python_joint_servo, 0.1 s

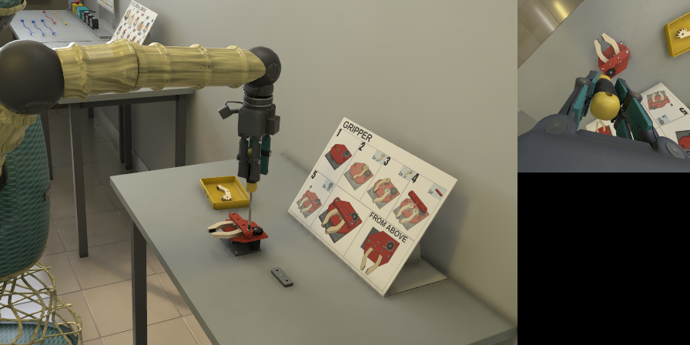R joints 146 36 45 96 -48 -82 68, 724 -225 230, 0 0 -100, 49 87 1, 31. Torso joints 404. Base. Camera 626 -1440 769, 8 91 -41, 100 -6 7
arm.servo_j([2.545, 0.632, 0.781, 1.678, -0.845, -1.440, 1.193])
arm.gripper.move(0.031)
torso.move(0.404)
base.move(0.000, 0.000, 0.000)

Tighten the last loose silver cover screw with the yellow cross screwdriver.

arm.servo_j([2.570, 0.604, 0.731, 1.678, -0.816, -1.415, 1.371])
arm.gripper.move(0.000)
base.move(0.000, 0.000, -0.001)
